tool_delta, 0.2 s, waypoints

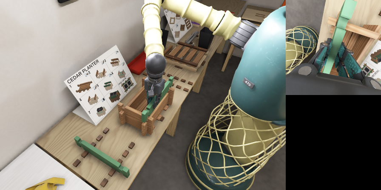R 55 666 619, 1 100 0, -85 0 52, 19. Camera 854, 0 71 71, 100 0 0

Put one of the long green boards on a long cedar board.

R500500505500500500481
